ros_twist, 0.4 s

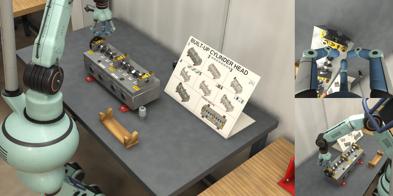R 422 276 1027, 0 3 -100, 100 -9 0, 20, tips 0 -21 131, 15 8 131, -15 8 131. Base. Camera -476 -1208 1988, 49 61 -62, 79 -62 1

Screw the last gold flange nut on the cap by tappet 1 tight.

twist: {linear: {x: 0.000, y: 0.000, z: -0.012}, angular: {x: 0.01, y: -0.01, z: 0.70}}
gripper: {position: 0.021}
thumb: {thumb_x: 0.000, thumb_y: -0.001, thumb_z: 0.003}
index: {index_x: 0.002, index_y: 0.002, index_z: 0.003}
middle: {middle_x: -0.005, middle_y: 0.003, middle_z: 0.003}
cmd_vel: {linear: {x: 0.000, y: 0.000}, angular: {z: 0.000}}
